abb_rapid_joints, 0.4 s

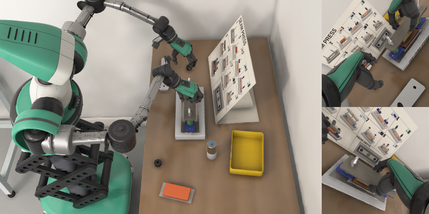R joints 96 3 -87 75 -130 81 -105, 584 115 908, 0 0 -100, 100 0 0, 43, tips 15 18 124, 24 76 125, 7 76 125, -10 40 59, -21 40 54. L joints -40 109 43 104 96 -42 7, 555 315 921, 0 0 -100, -93 38 0, 60, tips 15 -10 125, 24 -84 126, 6 -84 126, -10 -40 66, -21 -39 59. Torso joints 204. Base. Camera 627 -962 2227, -10 61 -78, 99 5 -9
T_ROB_R: MoveAbsJ [95.7,2.5,-87.1,75.2,-130.2,80.8,-105.3], vmax, fine, tool0;
T_ROB_R: g_MoveTo 43.2;
T_ROB_R: Set_thumb [15.2,18.0,124.3];
T_ROB_R: Set_index [23.7,76.1,125.3];
T_ROB_R: Set_middle [6.5,76.2,125.1];
T_ROB_R: Set_ring [-9.7,40.3,59.2];
T_ROB_R: Set_little [-21.2,40.1,53.5];
T_ROB_L: MoveAbsJ [-40.0,109.3,42.9,104.1,95.6,-41.8,7.5], vmax, fine, tool0;
T_ROB_L: g_MoveTo 59.7;
T_ROB_L: Set_thumb [14.8,-9.6,124.5];
T_ROB_L: Set_index [23.6,-84.3,125.6];
T_ROB_L: Set_middle [6.3,-84.3,125.5];
T_ROB_L: Set_ring [-9.6,-39.9,66.1];
T_ROB_L: Set_little [-21.4,-39.3,59.3];
Set_torso [204.2];
Set_base [0.0,0.0,0.0];

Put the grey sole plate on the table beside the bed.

T_ROB_R: MoveAbsJ [101.0,2.9,-83.5,77.3,-126.1,86.1,-106.7], vmax, fine, tool0;
T_ROB_R: g_MoveTo 28.3;
T_ROB_R: Set_thumb [19.1,57.7,110.4];
T_ROB_R: Set_index [21.5,55.9,120.3];
T_ROB_R: Set_middle [5.6,57.1,118.1];
T_ROB_R: Set_ring [-9.7,42.0,55.7];
T_ROB_R: Set_little [-21.5,41.9,51.3];
T_ROB_L: MoveAbsJ [-39.9,109.2,42.8,104.3,95.4,-41.8,7.6], vmax, fine, tool0;
T_ROB_L: g_MoveTo 59.9;
T_ROB_L: Set_thumb [14.8,-9.7,124.5];
T_ROB_L: Set_index [23.6,-84.6,125.6];
T_ROB_L: Set_middle [6.2,-84.5,125.6];
T_ROB_L: Set_ring [-9.7,-40.0,66.2];
T_ROB_L: Set_little [-20.9,-39.5,58.5];
Set_base [0.1,0.1,0.0];
